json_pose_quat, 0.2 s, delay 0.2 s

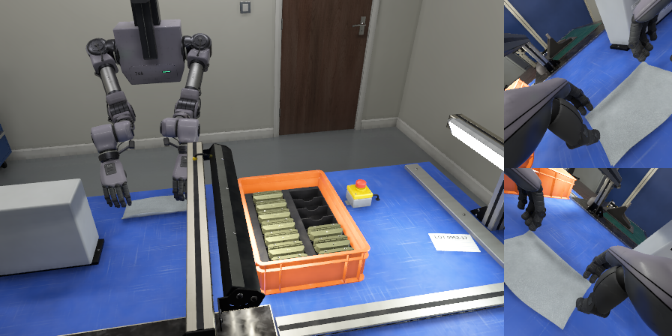R 724 -84 907, 0 7 -100, 98 21 1, 38, tips 15 21 124, 23 73 125, 5 73 126, -13 73 122, -34 74 109. L 722 103 906, 0 -6 -100, -98 20 -2, 37, tips 15 -21 125, 23 -73 126, 5 -73 125, -13 -73 122, -34 -74 109. Base. Camera 1789 198 1645, -84 12 -53, 15 99 -2
{"right": {"position": [0.724, -0.084, 0.907], "rotation": [0.021, -0.629, -0.777, -0.026], "gripper": 0.038, "thumb": [0.015, 0.021, 0.124], "index": [0.023, 0.073, 0.125], "middle": [0.005, 0.073, 0.126], "ring": [-0.013, 0.073, 0.122], "little": [-0.034, 0.074, 0.109]}, "left": {"position": [0.722, 0.103, 0.906], "rotation": [0.019, 0.632, -0.774, 0.025], "gripper": 0.037, "thumb": [0.015, -0.021, 0.125], "index": [0.023, -0.073, 0.126], "middle": [0.005, -0.073, 0.125], "ring": [-0.013, -0.073, 0.122], "little": [-0.034, -0.074, 0.109]}, "base": [0.000, 0.000, 0.000]}

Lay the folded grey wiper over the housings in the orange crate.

{"right": {"position": [0.714, -0.086, 0.911], "rotation": [0.029, -0.623, -0.781, -0.026], "gripper": 0.037, "little": [-0.034, 0.073, 0.109]}, "left": {"position": [0.713, 0.104, 0.910], "rotation": [0.027, 0.627, -0.778, 0.025], "index": [0.023, -0.072, 0.126], "middle": [0.005, -0.072, 0.125], "little": [-0.034, -0.073, 0.109]}}
